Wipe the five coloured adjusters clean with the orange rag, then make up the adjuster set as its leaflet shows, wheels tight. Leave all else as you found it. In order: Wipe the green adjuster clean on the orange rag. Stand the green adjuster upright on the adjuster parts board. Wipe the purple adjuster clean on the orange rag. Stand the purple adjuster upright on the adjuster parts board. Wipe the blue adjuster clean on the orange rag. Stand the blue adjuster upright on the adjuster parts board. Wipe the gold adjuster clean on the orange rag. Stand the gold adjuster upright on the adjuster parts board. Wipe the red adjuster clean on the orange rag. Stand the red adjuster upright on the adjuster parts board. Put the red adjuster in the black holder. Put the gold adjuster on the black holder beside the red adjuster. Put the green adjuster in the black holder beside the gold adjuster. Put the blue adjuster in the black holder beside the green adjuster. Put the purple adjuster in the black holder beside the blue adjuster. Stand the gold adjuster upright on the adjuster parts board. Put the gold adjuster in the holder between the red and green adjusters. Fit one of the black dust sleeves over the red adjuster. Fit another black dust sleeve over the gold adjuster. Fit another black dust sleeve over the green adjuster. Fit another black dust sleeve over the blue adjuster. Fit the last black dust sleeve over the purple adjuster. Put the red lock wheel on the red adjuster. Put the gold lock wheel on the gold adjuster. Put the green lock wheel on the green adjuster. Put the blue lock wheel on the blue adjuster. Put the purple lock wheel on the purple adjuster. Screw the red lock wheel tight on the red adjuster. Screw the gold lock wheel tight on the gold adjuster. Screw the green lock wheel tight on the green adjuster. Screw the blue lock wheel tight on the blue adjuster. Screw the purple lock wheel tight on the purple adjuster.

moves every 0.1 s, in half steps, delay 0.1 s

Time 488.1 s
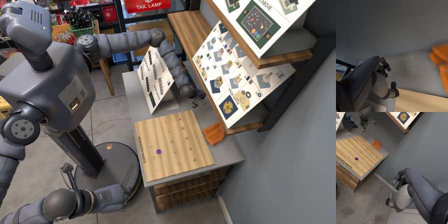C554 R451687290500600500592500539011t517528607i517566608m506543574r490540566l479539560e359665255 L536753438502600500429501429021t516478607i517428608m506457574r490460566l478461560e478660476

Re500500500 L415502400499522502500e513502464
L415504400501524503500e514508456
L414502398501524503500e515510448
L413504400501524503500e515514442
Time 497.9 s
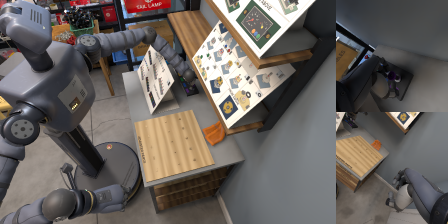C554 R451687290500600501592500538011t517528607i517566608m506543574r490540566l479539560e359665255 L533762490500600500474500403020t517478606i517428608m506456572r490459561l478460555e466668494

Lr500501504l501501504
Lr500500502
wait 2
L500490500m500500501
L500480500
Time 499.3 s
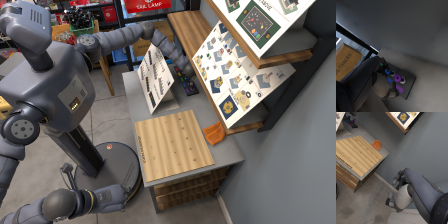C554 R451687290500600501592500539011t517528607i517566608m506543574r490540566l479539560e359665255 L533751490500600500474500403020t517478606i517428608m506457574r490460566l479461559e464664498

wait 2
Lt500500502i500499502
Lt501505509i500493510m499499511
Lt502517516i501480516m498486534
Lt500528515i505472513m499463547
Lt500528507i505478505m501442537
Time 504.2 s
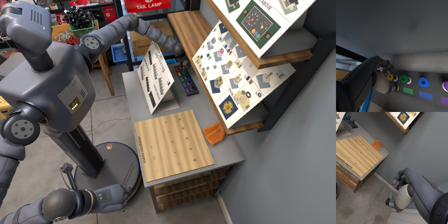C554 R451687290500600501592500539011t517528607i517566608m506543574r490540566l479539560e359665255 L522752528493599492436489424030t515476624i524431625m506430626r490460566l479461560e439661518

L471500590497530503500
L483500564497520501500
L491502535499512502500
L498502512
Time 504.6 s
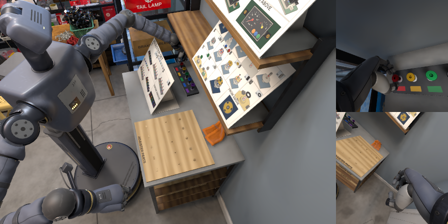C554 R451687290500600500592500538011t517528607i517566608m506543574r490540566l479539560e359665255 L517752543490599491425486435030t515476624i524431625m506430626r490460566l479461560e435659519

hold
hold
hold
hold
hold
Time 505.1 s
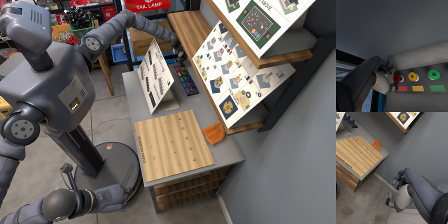C554 R451687290500600500592500538011t517528607i517566608m506543574r490540566l479539560e359665255 L517752543489599491425486436030t515476624i524431625m506430626r490460566l479461560e436659519

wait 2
L497500501500464500500
L497502501500430500500
L500504500500414500500
L500508500500410500500
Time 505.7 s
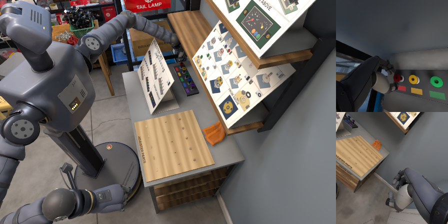C554 R451687290500600500592500538011t517528607i517566608m506543574r490540566l479539560e359665255 L517752543493599488449486415030t515476624i524431625m506430626r490460566l479461560e439661518

L497514501500410500500
L497518503500410500500
L495520502500410500500e556538457
L496518499499416502500e559536449
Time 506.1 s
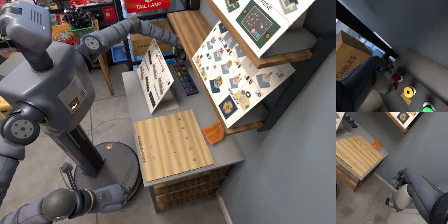C554 R451687290500600500592500539011t517528607i517566608m506543574r490540566l479539560e359665255 L517755544502599486512486402030t515476624i524431625m506430626r490460566l479461560e448669511

L499510497501446503500
hold
hold
hold
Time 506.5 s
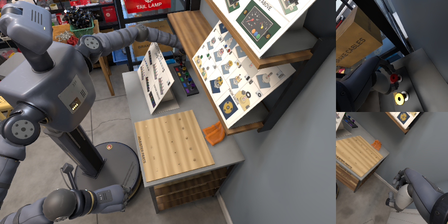C554 R451687290500600501592500538011t517528607i517566608m506543574r490540566l479539560e359665255 L516757543506599487543486411030t515476624i524431625m506430626r490460566l479461560e454672506

hold
hold
L502500501500504500500t500496500i500504500m500505500
L502500501500514500500t500495500i500505500m500506500
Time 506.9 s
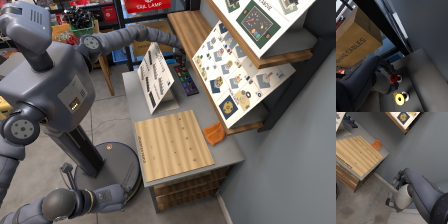C554 R451687290500600500592500539011t517528607i517566608m506543574r490540566l479539560e359665255 L516757543505599487542486411030t515476624i524431625m506431626r490460566l479461560e454672506

L501500503500548500500
L501500503500584500500t500493498i499503499m500504498r500500499l500500499
L499500502498604499500t501485496i499505498m500506497r500500497l500500497
L501498498498608499500t501483495i499507498m500508497l501500497
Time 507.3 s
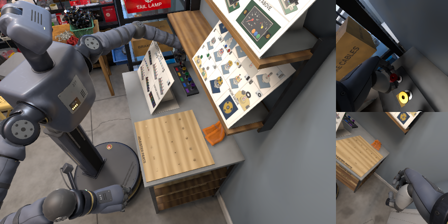C554 R451687290500600501592500539011t517528607i517566608m506543574r490540566l479539560e359665255 L517758543499599486501486401021t516471624i523435625m506435625r490460566l479461559e445667513

L503498499499606497500m500508497r500500497
L503498497499602497500t500484495i499508498m500509496r500500497l501499497
L501498498500590500500t500485495i499507498
L501498498500576500500t500487496i499506498m500508497r500500497
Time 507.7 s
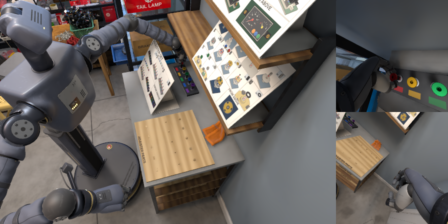C554 R451687290500600501592500539011t517528607i517566608m506543574r490540566l479539560e359665255 L517757543490599490433486427019t516470624i524436625m506435625r490460562l479461555e438662518

L501500498499566497500t500488497r500500497l500500498
L501498498499560497500i499505499m500507498l500500498
L500498500500556500500t499488497r500499497l500500498
L500500500500554500500t499490497i500504499m500506498l500499498
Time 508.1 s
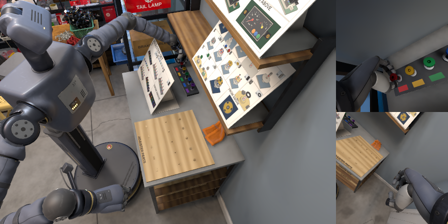C554 R451687290500600501592500538011t517528607i517566608m506543574r490540566l479539560e359665255 L517757543487599495407486466020t516470624i523436625m506435625r490460559l479460553e437662518

L499500497500558500500t499493498i500503499m500505498
L499500497500564500500t499492498r499499499l500499499
L499500497500556500500t499495499i500502500m499504499l500499500
L499500497500532500500t499494499r499498500
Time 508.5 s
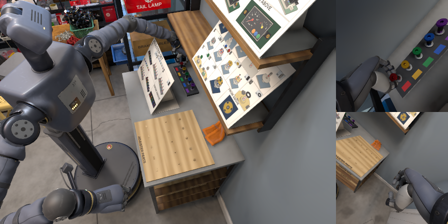C554 R451687290500600501592500538011t517528607i517566608m506543574r490540566l479539560e359665255 L517757543486599501401486508020t516471624i524436625m507435625r490459557l478459551e439667517

Lr500499500
hold
Lt499495499i499501500m500503499r500500501l501500501
Lt499496499l501501502
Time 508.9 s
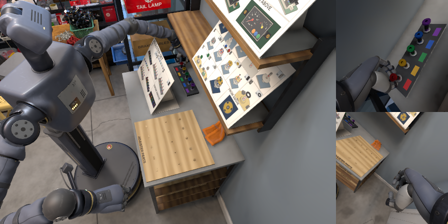C554 R451687290500600500592500538011t517528607i517566608m506543574r490540566l479539560e359665255 L517757543486599502402486516021t515471625i524435625m506435626r490458557l479458552e439668516

Lt499497499m501502499r500501502
L499500502r500501502l500501502
hold
L497500501r500500501
Lt500496499
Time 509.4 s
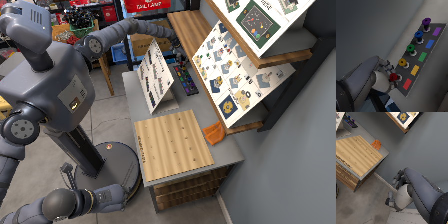C554 R451687290500600500592500538011t517528607i517566608m506543574r490540566l479539560e359665255 L517757543486599502402486516021t515471624i523435626m507435625r490459560l478460554e439668516

Lt500495499m499503499
Lt500496499
L500500500500494500500t500499500i500501500m500501500
L500500500500486500500t500501500i500499500m501499500
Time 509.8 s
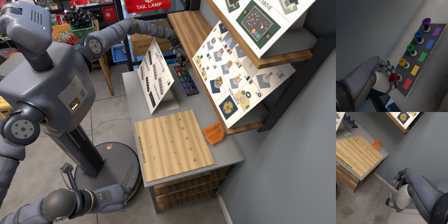C554 R451687290500600501592500538011t517528607i517566608m506543574r490540566l479539560e359665255 L517757543486599502402486515021t515471624i523435626m506435625r490458560l478460554e439668516

L499496502500468500500t500502500i500498500m501498500
L499490502500450500500t500503500i500496500m500496500
L499486502500442500500t500503500
L500488500500442500500m500498500r500501501l500500501
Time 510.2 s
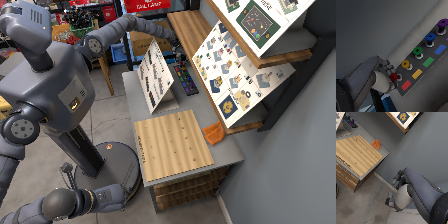C554 R451687290500600500592500539011t517528607i517566608m506543574r490540566l479539560e359665255 L516756543486599498402485484028t515474625i524432626m506431625r490458560l478460554e436663519

L502492501500444500500r500501503l500501502
L501496503500442500500r500501505l501501504
L499500502500436500500l501501504
L499500502500428500500
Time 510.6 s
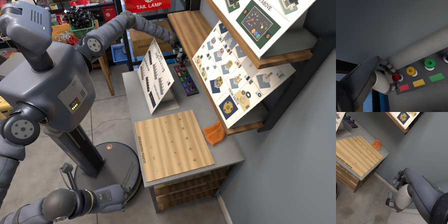C554 R451687290500600500592500539011t517528607i517566608m506543574r490540566l479539560e359665255 L516755543488599492418485444030t515476625i524431626m507430625r490460564l479461558e436660519

L499500502500420500500r500500502
L499500502501408498500r500500501l500500501
L499500502501396498500
L497504501502392501500e548534469
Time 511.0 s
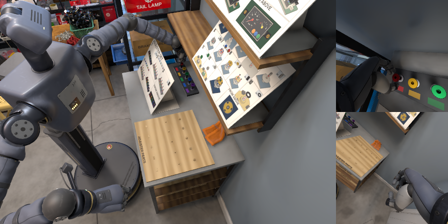C554 R451687290500600500592500538011t517528607i517566608m506543574r490540566l479539560e359665255 L516755544496599486469486406030t515476625i524431626m507430625r490460566l479461560e440664516

L497510501499390502500
L498512499499390502500
L495514496499400502500
L498510495500440500500
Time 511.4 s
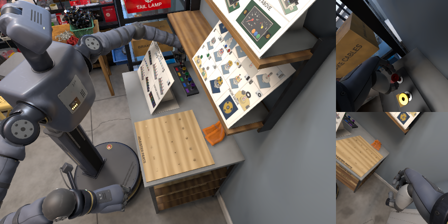C554 R451687290500600500592500538011t517528607i517566608m506543574r490540566l479539560e359665255 L516757544507599487544486411030t515476625i524431626m507430625r490460566l479461560e453673506

L497504497500478500500
hold
hold
hold
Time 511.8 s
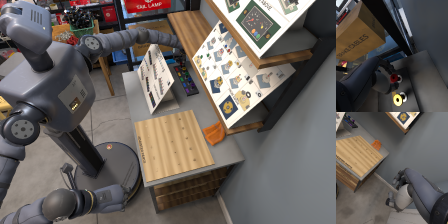C554 R451687290500600500592500539011t517528607i517566608m506543574r490540566l479539560e359665255 L516757544508599488552486416030t515476625i524431626m507430625r490460566l479461560e455675504

hold
hold
hold
hold
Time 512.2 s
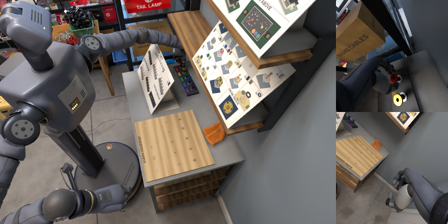C554 R451687290500600501592500538011t517528607i517566608m506543574r490540566l479539560e359665255 L516758543508599488552486416030t515476625i524431626m507430625r490460566l479461560e455675504

L500500500500504500500t500495500i500505500m500505500
L503500499500514500500
L504500500500550500500t500498500i500502500m500501500
L504498501500588500500t500492498i500504499m499503499r500500499l500500499
L499498502500606500500t501486496i499507498m499506498r500500497l501500497
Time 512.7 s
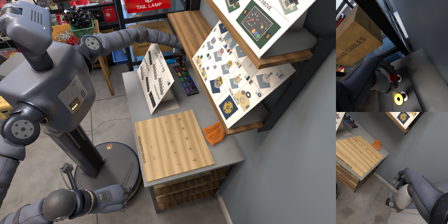C554 R451687290500600501592500539011t517528607i517566608m506543574r490540566l479539560e359665255 L517758543504599487529486405023t515472625i524434626m507434625r490460566l479461560e448671510

L500498500500610500500t501485495i499508497m499507497
L503500499500610500500t500487496m500507497r500500497l501499497
L503500497500606500500t500488497i499507498r500500497l501500497
L503498497498594499500t500487497l500500498
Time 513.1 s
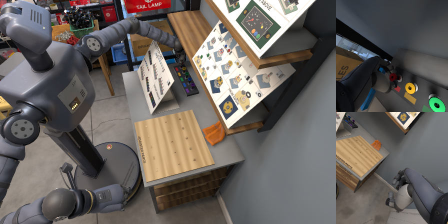C554 R451687290500600501592500539011t517528607i517566608m506543574r490540566l479539560e359665255 L517758543493599488453486413019t516470624i524436625m506435625r490460562l479461556e439664517

L501498496498580499500t500485496m500507498r500500497l500500498
L501498498499568497500t500486496l500500498
L500498500499560497500t500488496m500506498r500499497l500499498
L500498500500558500500t500491498i499505499m500505499l500499498
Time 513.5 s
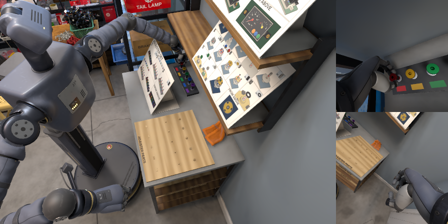C554 R451687290500600501592500539011t517528607i517566608m506543574r490540566l479539560e359665255 L517758543488599493413486452019t515470624i524436625m506435625r490460559l479461553e436662519

L501500498500558500500t500492498i499504499m500504499r500499498
L501500498500560500500t500493498r500499498l500499499
L499500497500564500500t500494498i500503499
L499500497500564500500m500503499r499498499
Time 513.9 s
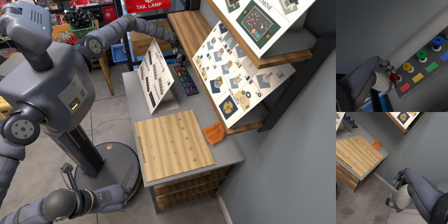C554 R451687290500600501592500538011t517528607i517566608m506543574r490540566l479539560e359665255 L517757543486599499401486492020t515470624i523436625m506435625r490459557l478459552e437666517

L499500497499542497500r499499501
Lt500492498m500504498
Lt500491498i499504499m500505498r500499500
Lt500489497i499505499
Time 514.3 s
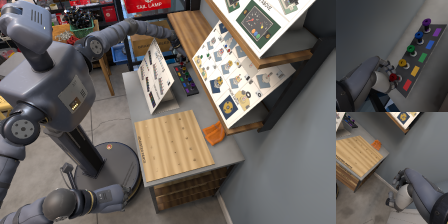C554 R451687290500600500592500538011t517528607i517566608m506543574r490540566l479539560e359665255 L517758543487599502402487517020t515471624i524436625m506435625r490457557l478459551e438669516

Lt500488497m500506498
L500498500501498503500t500492498i499504499m500504499
L499500502501494503500t500498500i500501500m500501500
L499500502500484500500t500501500i500499500m500499500
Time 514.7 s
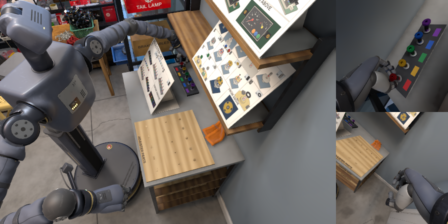C554 R451687290500600500592500538011t517528607i517566608m506543574r490540566l479539560e359665255 L517757542486599502402486515020t515470624i523436625m506434625r490457557l478459551e438669516

L499494502500464500500t500502500i500497500m500498500
L499490502500446500500t500503500i500496500m500497500
L499488502500442500500
L500490500500442500500t500502500m500499500r500501502l500500502
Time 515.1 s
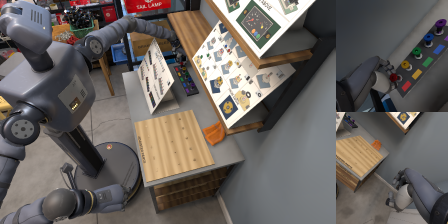C554 R451687290500600500592500539011t517528607i517566608m506543574r490540566l479539560e359665255 L517756543486599498402486487026t515473624i524433625m506432625r490457557l478459551e436663519

L502492501500442500500t500502500i500499500r500502505
L501496503500440500500r500501504l501502505
L499500502500434500500i500499500r500502506l500501503
L497500501500426500500l500500503
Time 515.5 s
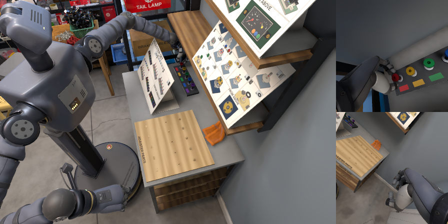C554 R451687290500600500592500539011t517528607i517566608m506543574r490540566l479539560e359665255 L517755543488599492416485447029t515475624i524431625m506431625r490458561l479460555e436661519

L497500501500418500500m500499500l500500503
L499500502500406500500r500500502l500500502
L499500502502396501500e537528475
L497506501502392501500l501500501
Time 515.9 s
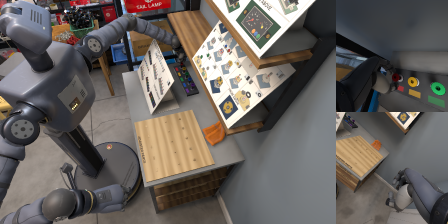C554 R451687290500600500592500539011t517528607i517566608m506543574r490540566l479539560e359665255 L517755543495599486464485408030t515475624i524431625m506430625r490460565l478460558e440665516

L498508499500390500500
L496512499500390500500
L497512497499408502500l500501501
L498508495499450502500
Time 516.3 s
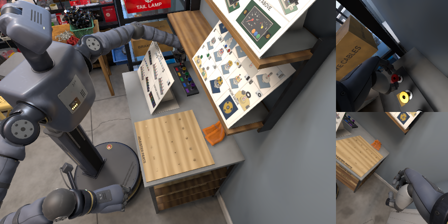C554 R451687290500600500592500538011t517528607i517566608m506543574r490540566l479539560e359665255 L516757544506599487540486409030t515475624i524431625m506430625r490460566l479460559e453675505

L499504497499484502500
L497500501
hold
Lt500495500i500505500m500505500
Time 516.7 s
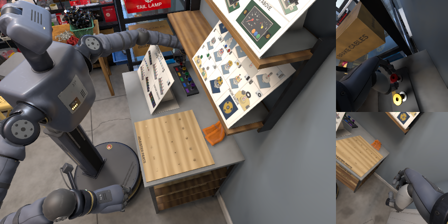C554 R451687290500600500592500539011t517528607i517566608m506543574r490540566l479539560e359665255 L516757543507599488552486416030t515475624i524431625m506430625r490460566l478461560e455676503

L502500501500504500500
L502500501500524500500m500505500
L502500501501562498500t500494499i500503499m500502499l501500499e458468544
L501500503501594498500t501488497i499505498m500504498r500500497l501500497
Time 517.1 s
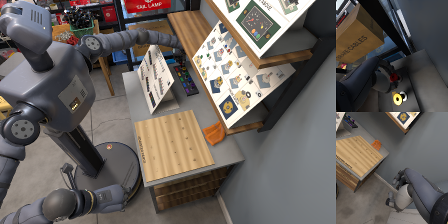C554 R451687290500600501592500538011t517528607i517566608m506543574r490540566l479539560e359665255 L517758543505599487541486410022t515472625i524435626m506435625r490460566l478461560e451673508

L500500500498608499500t501484495i499507498m500506497
L501498498498610499500r500500497l501500497
L503498499500610500500i499508498m499507498r500500497l501499497
L503498499500604500500t500488497
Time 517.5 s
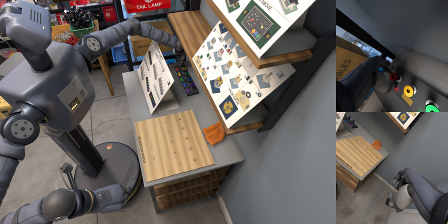C554 R451687290500600501592500539011t517528607i517566608m506543574r490540566l479539560e359665255 L517758543495599487466486407019t516469624i524435625m507435625r490460563l479461556e440665516

L503498499500590500500m500507498r500500497l500500498
L501498498498576499500t500490497i499507498m500506498r500500497l500500498
L501500498499566497500t501490497i499505498m500504498l500500498
L501500498501560498500t500492498i499504499m500503499r500499497l500499498
